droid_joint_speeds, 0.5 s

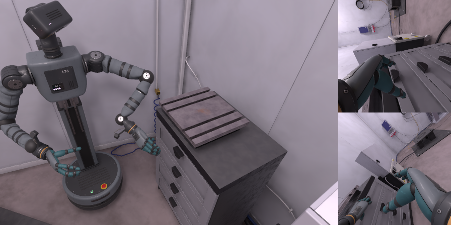R joints -10 29 -17 114 65 -17 46, 427 -46 232, 27 95 -14, 96 -28 -6, 96, tips 15 -12 123, 21 102 125, 4 107 125, -13 107 121, -28 104 102. L joints 72 54 -119 111 -2 -83 57, 457 318 150, 24 78 -57, -96 29 0, 91, tips 15 7 124, 21 -97 127, 4 -101 126, -13 -101 121, -28 -101 104. Torso joints 731. Camera 1119 -20 1017, -64 41 -65, 50 86 4

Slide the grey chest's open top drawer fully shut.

done
